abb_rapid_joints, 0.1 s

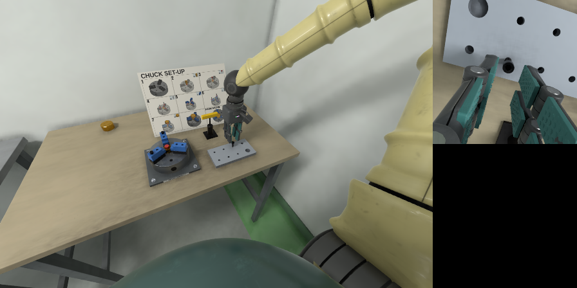R joints 155 33 15 124 -52 -49 37, 592 -280 71, 0 0 -100, -5 100 0, 26. Torso joints 530. Base. Head -21 44. Camera 127 -30 522, 67 -26 -69, -36 -93 0
MoveAbsJ [155.2,33.3,14.6,124.4,-51.6,-48.8,37.3], vmax, fine, tool0;
g_MoveTo 26.0;
Set_torso [529.8];
Set_base [0.0,0.0,0.0];
Set_head [-20.8,43.8];

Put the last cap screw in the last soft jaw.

MoveAbsJ [154.6,33.7,14.8,124.4,-52.4,-48.7,37.9], vmax, fine, tool0;
g_MoveTo 22.0;
Set_torso [531.1];
Set_base [0.0,0.1,0.0];
Set_head [-20.7,43.8];
